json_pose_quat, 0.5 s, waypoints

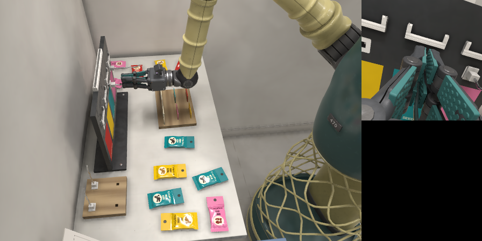R 793 -427 215, 98 -19 0, -19 -98 0, 3. Base. Camera 836 439 951, -19 -63 -75, -96 28 0
{"arm": {"position": [0.793, -0.427, 0.215], "rotation": [0.065, 0.703, -0.068, 0.705], "gripper": 0.003}, "base": [0.000, 0.000, 0.000]}

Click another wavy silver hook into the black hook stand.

{"arm": {"position": [0.808, -0.429, 0.215], "gripper": 0.000}}
